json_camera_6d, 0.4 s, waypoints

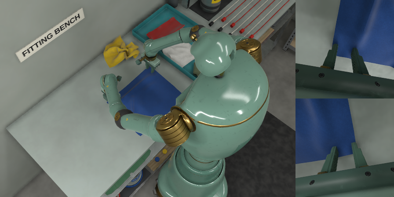R 14 -179 1889, -2 49 87, -73 -61 32, 32. L -200 18 1773, 0 50 87, 72 60 -34, 32. Base. Camera 2330, 1 -49 -87
{"right": {"position": [0.014, -0.179, 1.889], "rotation": [-0.687, 0.627, -0.367, -0.726, -0.608, 0.322], "gripper": 0.032}, "left": {"position": [-0.200, 0.018, 1.773], "rotation": [0.694, -0.623, 0.361, 0.720, 0.604, -0.342], "gripper": 0.032}, "base": [0.000, 0.000, 0.000]}

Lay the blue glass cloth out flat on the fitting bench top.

{"right": {"position": [0.024, -0.196, 1.859], "rotation": [-0.690, 0.625, -0.364, -0.723, -0.609, 0.325], "gripper": 0.045}, "left": {"position": [-0.199, 0.001, 1.743], "rotation": [0.688, -0.629, 0.362, 0.726, 0.598, -0.339], "gripper": 0.045}, "base": [0.000, 0.000, 0.000]}
